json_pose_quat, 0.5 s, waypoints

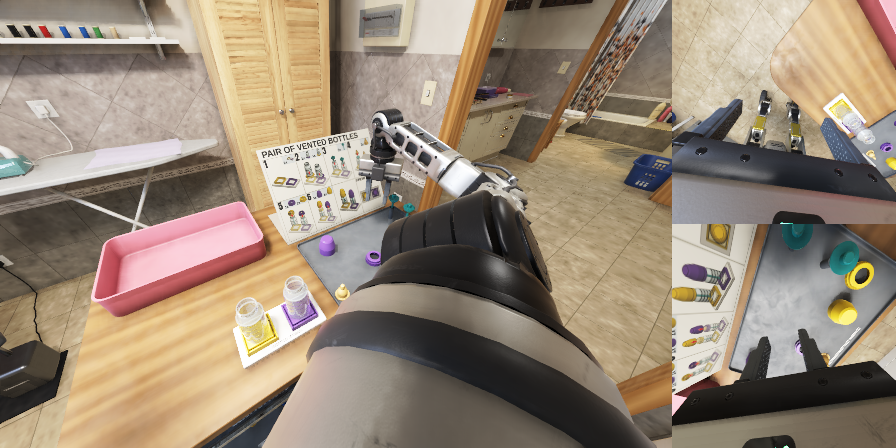R 231 -640 151, 0 2 -100, -99 -13 0, 40. L 401 43 304, 0 0 -100, 0 -100 0, 110. Base. Head -63 39. Camera 79 -77 507, 36 -70 -62, -89 -45 0
{"right": {"position": [0.231, -0.640, 0.151], "rotation": [0.007, -0.751, 0.661, 0.005], "gripper": 0.040}, "left": {"position": [0.401, 0.043, 0.304], "rotation": [0.001, 1.000, 0.001, 0.001], "gripper": 0.110}, "base": [0.000, 0.000, 0.000], "head": [-1.099, 0.674]}

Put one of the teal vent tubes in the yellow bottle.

{"right": {"position": [0.206, -0.751, 0.135], "rotation": [-0.002, -0.670, 0.742, 0.001], "gripper": 0.037}}
